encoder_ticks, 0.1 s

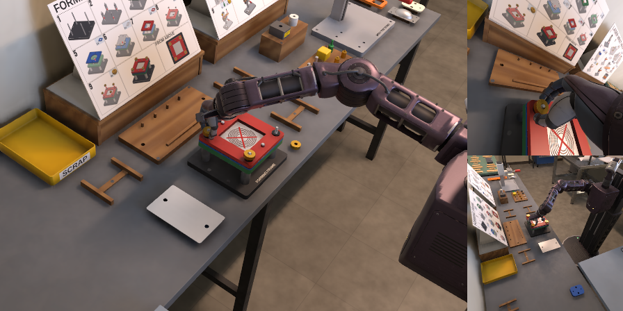R joints 101 4 -116 56 75 -73 92, 660 -30 114, 0 0 -100, 83 -56 0, 25, tips 12 20 104, 20 58 105, 5 58 105, -8 34 55, -18 33 50. Torso joints 569. Base. Camera 71 887 1080, 35 -63 -69, -81 -57 11
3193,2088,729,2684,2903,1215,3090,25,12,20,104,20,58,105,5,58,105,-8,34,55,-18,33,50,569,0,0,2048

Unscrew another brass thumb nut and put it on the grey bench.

3194,2088,729,2685,2903,1215,3090,20,13,26,103,19,57,105,5,55,104,-8,34,55,-18,33,49,569,0,0,2048
